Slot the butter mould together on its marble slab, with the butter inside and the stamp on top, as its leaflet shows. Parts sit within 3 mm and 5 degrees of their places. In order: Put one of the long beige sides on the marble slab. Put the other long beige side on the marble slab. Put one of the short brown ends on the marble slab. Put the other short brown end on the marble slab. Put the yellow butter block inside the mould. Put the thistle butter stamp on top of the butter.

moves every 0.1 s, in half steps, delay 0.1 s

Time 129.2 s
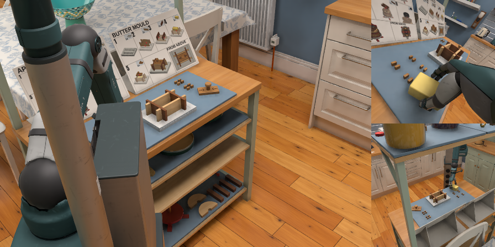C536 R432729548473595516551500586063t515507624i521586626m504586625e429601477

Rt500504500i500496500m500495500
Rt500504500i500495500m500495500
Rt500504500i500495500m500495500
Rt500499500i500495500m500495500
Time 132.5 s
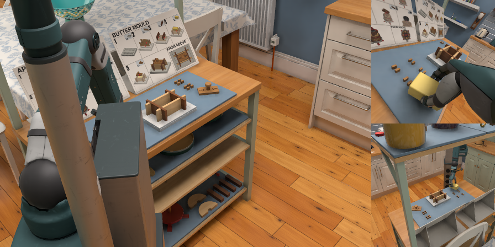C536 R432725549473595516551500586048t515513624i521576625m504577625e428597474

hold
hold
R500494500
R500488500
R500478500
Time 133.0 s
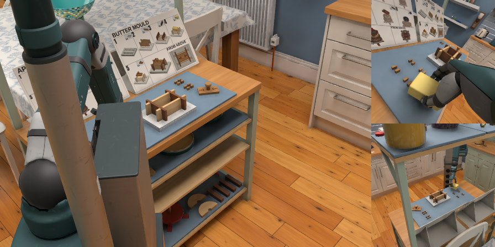C536 R432724548473595516551500586048t515513624i521576625m504577625e428597474

R500470500
R498462501
R494460502
R491456504500498500500
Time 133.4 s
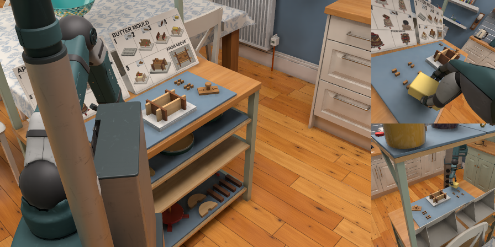C536 R432718549473595516551500586048t515513624i521576625m504577625e428593471

R485452506
R480456506500496500500
R476462507500494500500
R472470509500494500500
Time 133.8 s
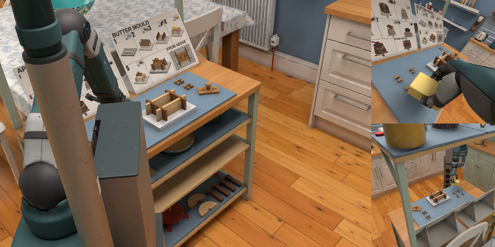C536 R429709550473595516550500587048t515513624i521576625m504577625e426587466

R474478508
R479488508500496500500
R486494505
R492496503
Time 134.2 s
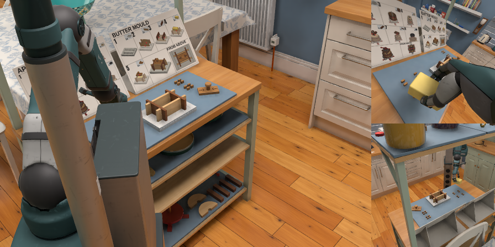C536 R424705551472595515547500588048t515513624i521576625m504577625e424585465

hold
R500498500500500500500
hold
B500500501
B494500506
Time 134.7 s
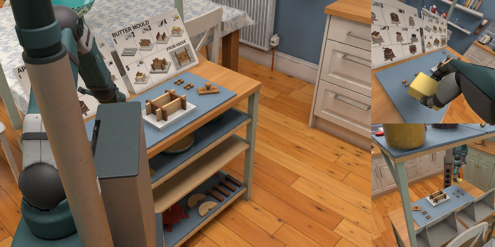C536 R423704552472595514546500589048t515513624i521576625m504577625e423585465

B483500516
B471500524
R503498501 B460499528
B450499537
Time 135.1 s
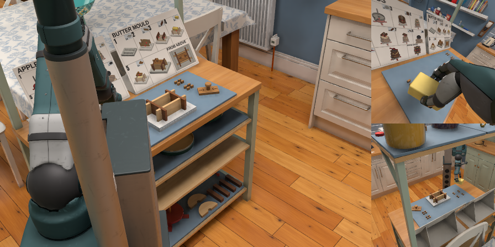C536 R420704551471595513540500592048t515513624i521576625m504576625e426585465

R497500499 B442499545
B437499551
B434498556
B434498559
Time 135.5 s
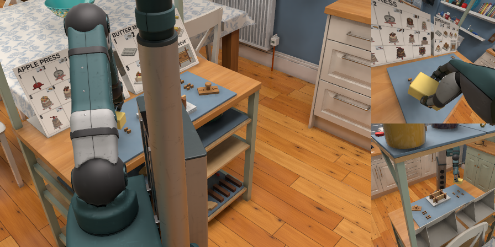C536 R422704551469595508527500596048t515513624i521576625m504576625e441585466

B436498558
B441499555
B447499550
B456500543
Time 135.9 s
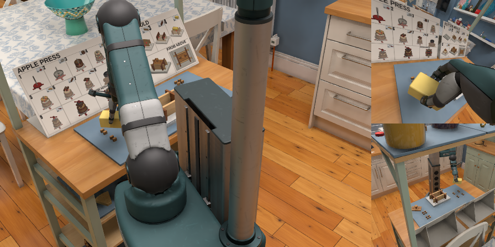C536 R424705552468595503509500600048t515513624i521576625m504576625e457585471

B466500534
R499498498 B478501523
B490501512
R500498500 B495501506
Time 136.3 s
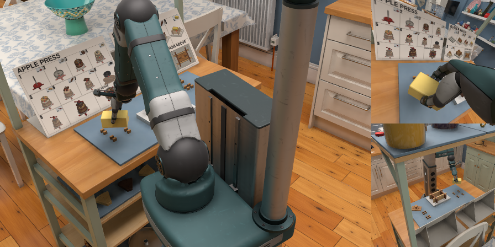C536 R425705552468595500500500600048t515513624i521576625m504576625e465585475

B493501507
B485501511
B478501515
B471501519
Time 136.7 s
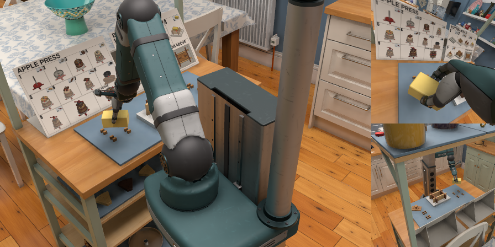C536 R426704552468595499498500600048t515513624i521576625m504576625e468585476

B465500524
R499498498 B458500528
B452500531
B447499533
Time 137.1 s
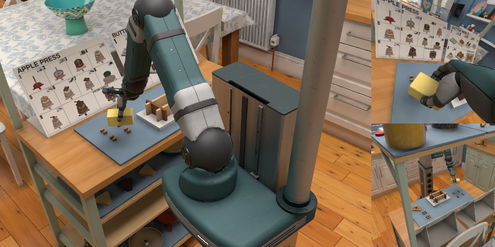C536 R430704555469595497492500600048t515513624i521576625m504576625e477585482

B443499537
B439498539
B435498542
B431498543
